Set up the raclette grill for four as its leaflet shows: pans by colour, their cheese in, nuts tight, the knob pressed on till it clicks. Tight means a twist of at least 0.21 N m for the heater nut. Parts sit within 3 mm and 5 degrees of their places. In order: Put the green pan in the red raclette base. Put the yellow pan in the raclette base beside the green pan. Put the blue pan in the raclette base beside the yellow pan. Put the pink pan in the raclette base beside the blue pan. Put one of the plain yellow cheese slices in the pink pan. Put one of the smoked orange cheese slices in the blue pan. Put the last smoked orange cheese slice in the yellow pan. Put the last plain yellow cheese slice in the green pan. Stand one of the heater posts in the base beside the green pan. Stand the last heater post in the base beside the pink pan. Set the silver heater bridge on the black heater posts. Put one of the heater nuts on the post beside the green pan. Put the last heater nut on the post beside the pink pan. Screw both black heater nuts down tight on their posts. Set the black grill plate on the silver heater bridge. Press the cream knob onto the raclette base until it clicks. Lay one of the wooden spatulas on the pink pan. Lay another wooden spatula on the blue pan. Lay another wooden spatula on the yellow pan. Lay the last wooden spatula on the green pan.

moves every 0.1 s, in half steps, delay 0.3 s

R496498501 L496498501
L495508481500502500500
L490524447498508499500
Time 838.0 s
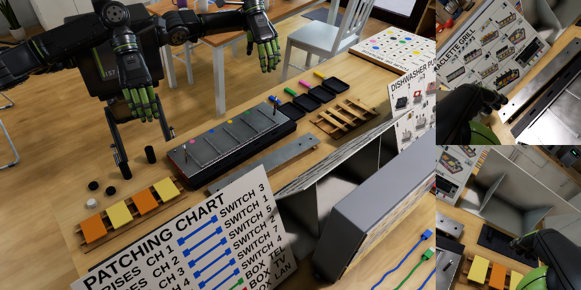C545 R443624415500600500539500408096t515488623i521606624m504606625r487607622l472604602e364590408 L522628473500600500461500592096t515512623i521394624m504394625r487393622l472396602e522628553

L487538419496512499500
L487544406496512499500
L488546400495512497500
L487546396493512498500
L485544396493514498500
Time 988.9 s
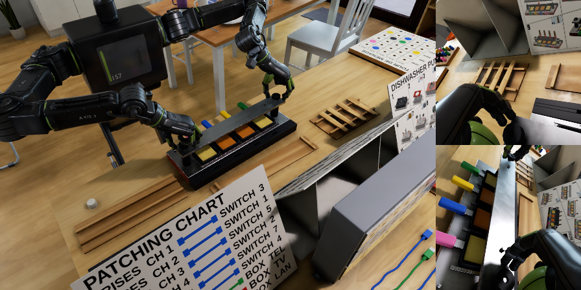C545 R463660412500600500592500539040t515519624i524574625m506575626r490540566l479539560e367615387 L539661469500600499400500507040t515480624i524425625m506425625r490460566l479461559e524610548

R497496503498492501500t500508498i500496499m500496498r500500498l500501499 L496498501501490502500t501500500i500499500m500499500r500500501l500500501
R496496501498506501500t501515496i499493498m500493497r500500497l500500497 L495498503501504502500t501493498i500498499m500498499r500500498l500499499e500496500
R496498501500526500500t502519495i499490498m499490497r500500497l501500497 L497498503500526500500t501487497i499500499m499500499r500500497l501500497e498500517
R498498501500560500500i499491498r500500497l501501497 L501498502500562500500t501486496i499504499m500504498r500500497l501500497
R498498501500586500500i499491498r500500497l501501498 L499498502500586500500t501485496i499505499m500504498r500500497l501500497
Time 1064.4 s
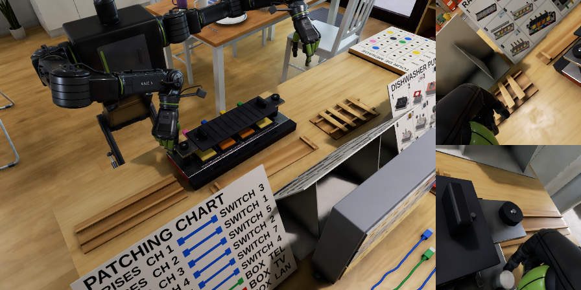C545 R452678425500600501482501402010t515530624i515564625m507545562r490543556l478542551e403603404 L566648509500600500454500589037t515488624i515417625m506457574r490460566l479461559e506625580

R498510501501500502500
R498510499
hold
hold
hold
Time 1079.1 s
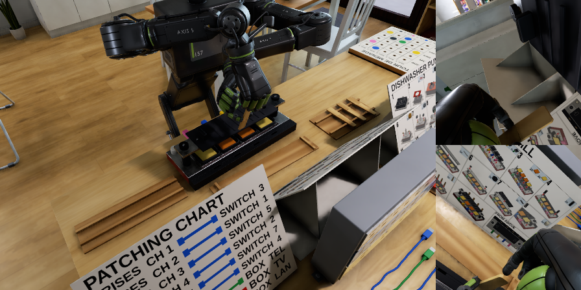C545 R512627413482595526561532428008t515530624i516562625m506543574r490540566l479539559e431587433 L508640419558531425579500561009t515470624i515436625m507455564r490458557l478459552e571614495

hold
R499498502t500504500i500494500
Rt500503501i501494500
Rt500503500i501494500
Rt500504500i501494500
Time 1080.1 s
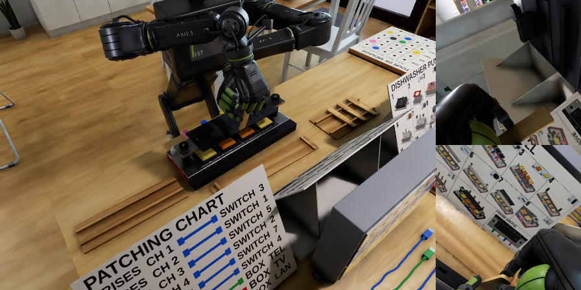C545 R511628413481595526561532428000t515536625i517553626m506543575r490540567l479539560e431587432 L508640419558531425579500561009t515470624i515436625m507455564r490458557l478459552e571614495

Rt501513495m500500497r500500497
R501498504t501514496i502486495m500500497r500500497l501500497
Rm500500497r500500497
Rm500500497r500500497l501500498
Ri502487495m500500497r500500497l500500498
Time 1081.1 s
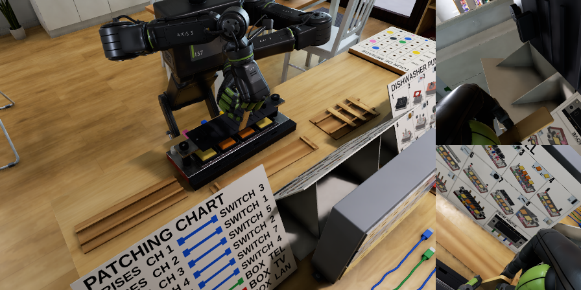C545 R511628413482595526561532428000t515536625i517551626m507544567r490540559l479539554e431587432 L508640419558531425579500561009t516470624i515436625m507455564r490458557l478459552e571614495

Rm500501498r499501499l500501499
hold
R501498502
Rr500501499l500501499
Lt500497499i500503499
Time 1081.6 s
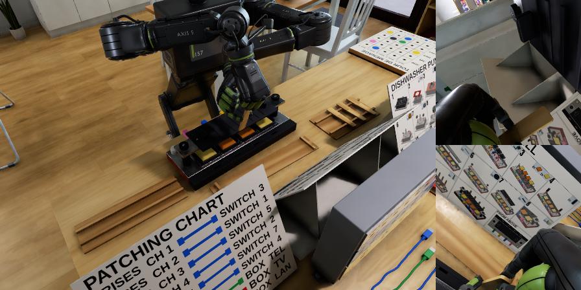C545 R512628414481595526561532428000t515536625i517551626m507544563r490541557l479540551e431587432 L508640419558531425579500561009t516470624i515436625m507455564r490458557l478459552e571614495

L500498500t501500500i500501500
Lt500502500i500498500
Lt500504500i500496500
Lt499509500i500492500m500500502r500500502l500500502
Lm500502504r500500503l500500503
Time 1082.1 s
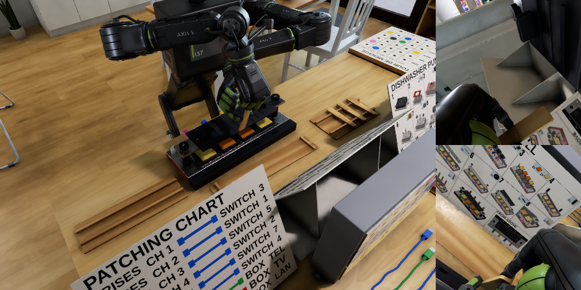C545 R512628413481595526561532428000t515536625i517551626m507545563r490542556l478541551e431587432 L508640418558531425579500561011t516471624i515436625m507455564r490458557l478459552e571614495

Lt500505500m500501507r500501504l500501503
Lm500501507r500500504l500500503
Rt503514495i502488495r500501500 L499498504r500500502l500500502
L496496507m499500503r500500502
L487490520r500500502l501500501
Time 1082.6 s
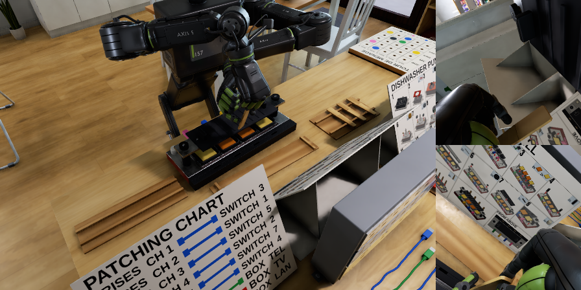C545 R512628413481595526561532428000t514537624i517551626m507545563r490542556l478541551e431587432 L508640418558531425579500561023t515480624i515427625m507457570r490459561l478460555e571614495

L471482539
L479484553503500503500r500500502l500500501e496484499
L511496555510500508500r500501501l500501501
R489512490504502499500 L549510551520500513500
R468538467510504497500 L578522545525502518500r500501501
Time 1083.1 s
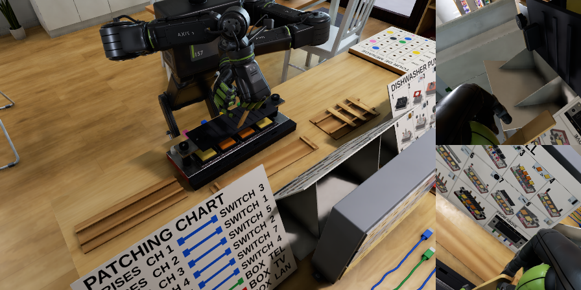C545 R512628413481595526561532428000t514538624i516552626m507545563r490543556l478541551e431587432 L504638424557532424580500561023t515480624i515427625m506457574r490458564l478460558e569613494

R448560445517508495500 L596530541528502521500l501500501
R436566436519512495500e450550482 L600532540530500521500e583508610
R432566437519512493500e457548485 L600534540530500519500l501500501e572504613
R434566439521512492500e463550487 L601534539528502519500e556504618
R447564450517510495500e475546492 L601534539528502521500
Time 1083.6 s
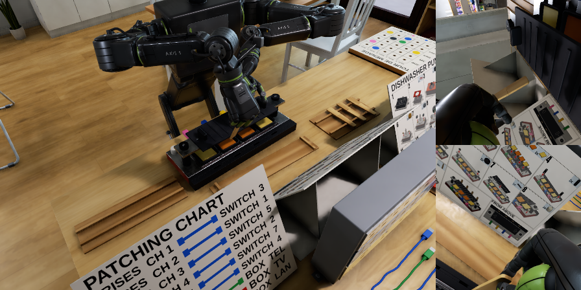C545 R504637405485592535559537428000t514538624i516552626m507545563r490543556l478541551e425593430 L522644436550555433580500560023t515480624i515427625m506457574r490460566l479460559e584614509

R466560466512506497500e490538492 L600532540530500521500
R481544484506504498500 L601532539530500521500
R492520494 L603532537530500521500
R498502501 L603534537530502521500
L599532538528502521500
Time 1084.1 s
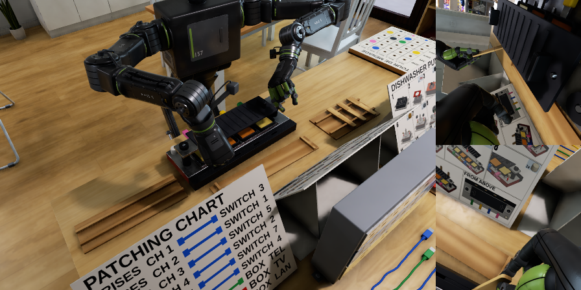C545 R491654392493586550555545430000t514538624i516552626m507545563r490543556l478541551e416606427 L548655447537579451581498559023t515480624i515427625m506457574r490460566l479461560e599615539

L598532540528502521500
L594532541530502521500
L593534537530502521500
L596534534528502521500
L591534532527502518500e501508471
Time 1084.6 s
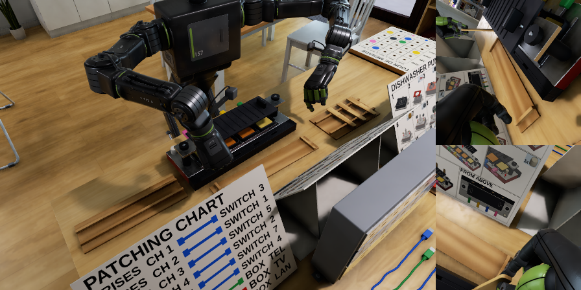C545 R490656392493586550554545429000t514538624i516552626m507545563r490543556l478541551e416607426 L575665458519595474582499557023t515480624i515427625m506457574r490460566l479461560e601619555

L584530527524502514500e498502463
L558520518517500510500
Rt504512495 L525508510
hold
hold
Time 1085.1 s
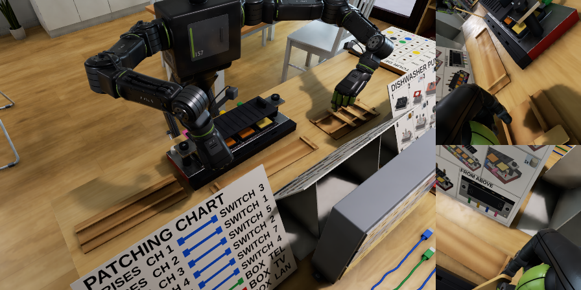C545 R491656392493586550554545429000t514538624i516552626m507545563r490543556l478541551e416607426 L599674468501600498583501556023t515480624i515427625m506457574r490460566l479461560e601622552

hold
L498498501500500500500
hold
R498500501
hold
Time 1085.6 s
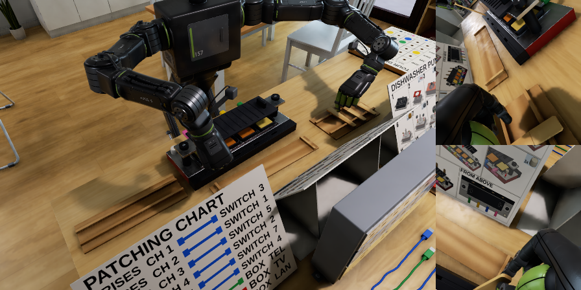C545 R490656392493586550554545429000t515537623i517552626m507545563r490543556l478541551e416607426 L601675468500600499583500556023t515480624i515427625m506457574r490460566l479461560e601622550

R496498501
hold
hold
R494504500493508498500 L500526500
R492512500486516495500 L500552500502502499500
R494514502490512494500 L499552502
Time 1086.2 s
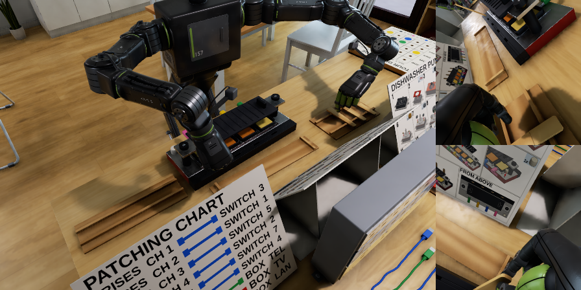C545 R490656392493586550554545429000t515537623i517552626m507545563r490543556l478541551e416607426 L601675468500600500583500556023t515480624i515427625m506457574r490460566l479461560e601622550

R495508503495504495500 L499534502
R488500509490500492500 L499518502
R479492516482500486500
R472488520476500481500
R471490524476500481500
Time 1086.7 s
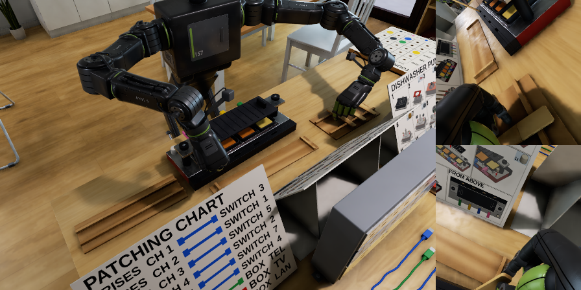C545 R489659391500590544550538422000t515537623i516552626m507545563r490543556l478541551e410608427 L601686468500600501583500555023t515480624i515427625m506457574r490460566l479461560e601626549

R476490525476500481500
R480492526477500483500
R488500534473500491500
R498506538470498498500e473496515
R501504527479498499500e489496507
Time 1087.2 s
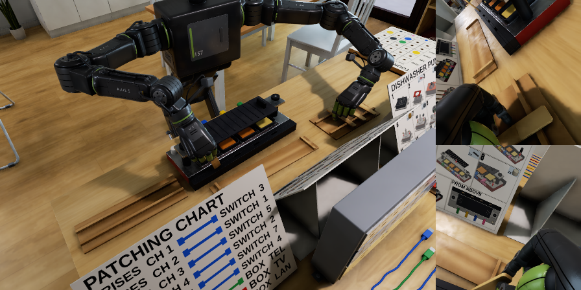C545 R484657396515596523554511417000t515537623i516552626m507545563r490543556l478541551e393610433 L601686468500600500583500555023t515480624i515427625m506457574r490460566l479461560e601627549

R501502510 L501498502
hold
hold
R502500508493498506500 L496498501t500496500i500503500
R506502515486498510500 L497498503r500500499l500500499
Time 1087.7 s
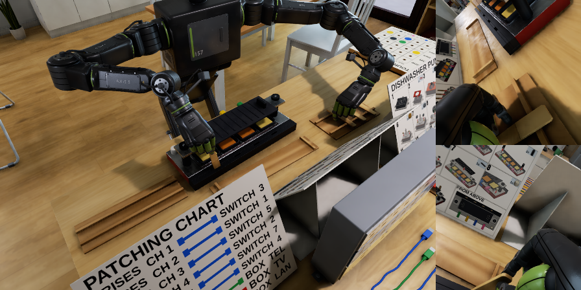C545 R483658401518598506555495416000t516537623i516552626m507545563r490543556l478541551e386610436 L601686468500600500583500555023t515480624i515427625m506457574r490460566l479461560e601627549

R508502516484498510500 Lr501500500l500501500
R510504516484498508500 L497498503t500497500i500503500r500500499
R511506518484498510500 Lt499496500i499503500r500500501
R509508518486500510500 Li500509500
R506508513491500506500t502512496 Lt500496500i500504500
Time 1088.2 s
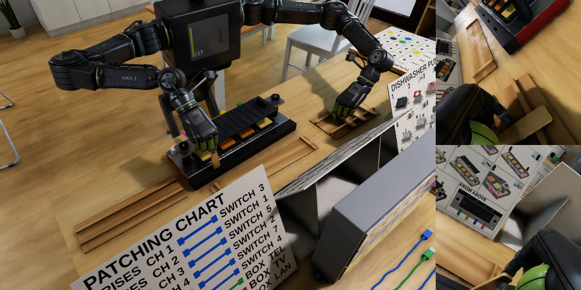C545 R485658403512599498556491418000t516538623i516552626m507545563r490543556l478541551e388609435 L601686468500600500583500555018t516476624i515429625m506457574r490460566l479461559e601627549

R502508508495500503500 Lt500496500i500505500
Lt500496500i500503500
Lt500499500i500502500r500500499
Lt501495498i501506498m500500499r500500498l500499499
Lt501494498i501507498m501500497r500500497l501500497
